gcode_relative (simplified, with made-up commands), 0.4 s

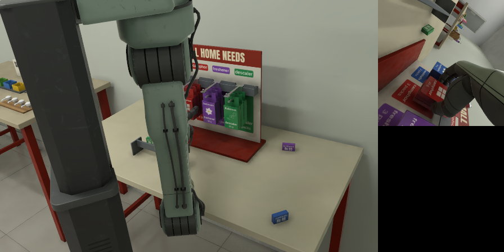R 295 550 931, 80 59 -5, -59 81 2, 52, tips 20 20 149, 31 91 150, 8 91 150, -14 51 67. Base. Camera -78 -659 1522, 26 84 -47, 94 -34 -9

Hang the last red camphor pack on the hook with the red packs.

G91 G1 X6.8 Y4.3 Z-0.8 A0.0 B0.0 C0.0 S37.4
